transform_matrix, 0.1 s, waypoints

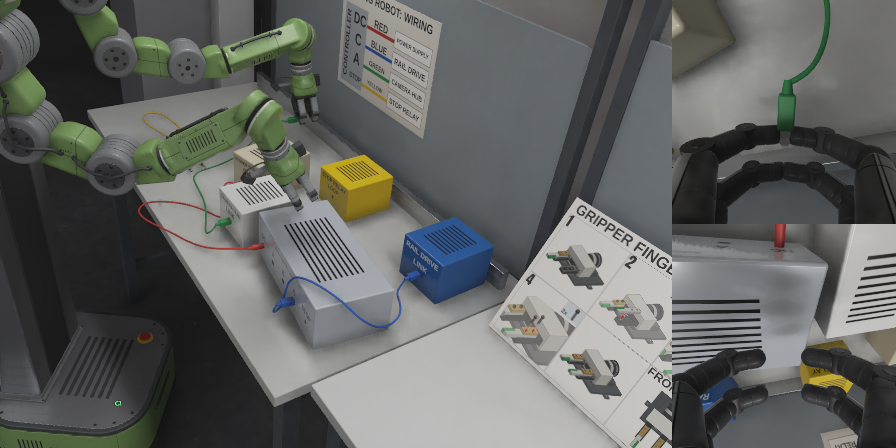R 621 -93 971, 30 35 -88, -53 83 15, 29, tips 18 -23 131, 18 23 131, -18 23 131, -18 -23 131. L 593 412 899, 12 1 -99, -35 94 -3, 1, tips 18 9 129, 18 -9 129, -18 -6 129, -18 6 129. Base. Camera 710 -1270 1726, 0 82 -57, 100 5 7
right matrix: -0.791 -0.531 0.305 0.621 -0.424 0.834 0.353 -0.093 -0.442 0.150 -0.885 0.971; gripper: 0.029; thumb: 0.018 -0.023 0.131; index: 0.018 0.023 0.131; middle: -0.018 0.023 0.131; ring: -0.018 -0.023 0.131
left matrix: -0.930 -0.345 0.123 0.593 -0.347 0.938 0.012 0.412 -0.119 -0.031 -0.992 0.899; gripper: 0.001; thumb: 0.018 0.009 0.129; index: 0.018 -0.009 0.129; middle: -0.018 -0.006 0.129; ring: -0.018 0.006 0.129
base: 0.000 0.000 0.000

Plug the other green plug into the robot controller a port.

right matrix: -0.791 -0.581 0.194 0.623 -0.438 0.758 0.483 -0.089 -0.427 0.297 -0.854 0.982
left matrix: -0.928 -0.325 0.182 0.601 -0.328 0.945 0.010 0.384 -0.175 -0.051 -0.983 0.910; gripper: 0.000; thumb: 0.018 -0.005 0.120; index: 0.018 0.013 0.113; middle: -0.018 0.014 0.113; ring: -0.018 -0.015 0.113
base: -0.001 0.001 0.000
